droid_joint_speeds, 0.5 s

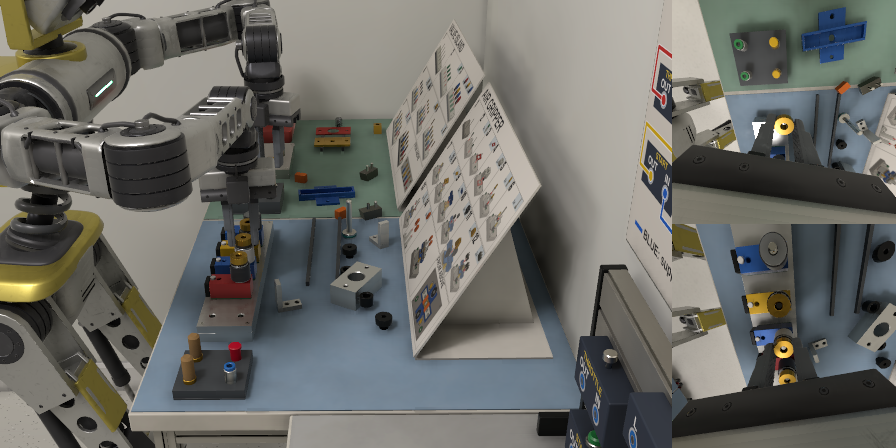R joints 98 35 -98 124 -87 84 -13, 332 -91 101, 0 0 -100, 98 19 0, 24. L joints 91 47 -85 127 -85 94 -23, 337 148 129, 0 0 -100, 97 -22 0, 24. Torso joints 405. Base. Camera 583 -1149 676, -9 88 -46, 100 8 -3

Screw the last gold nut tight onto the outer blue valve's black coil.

[0.07, 0.00, -0.04, 0.00, 0.04, -0.03, 2.25, 0.89, 0.10, -0.07, -0.09, 0.01, 0.04, -0.06, 2.16, 0.89, -0.006, 0.000, 0.000, 0.000]
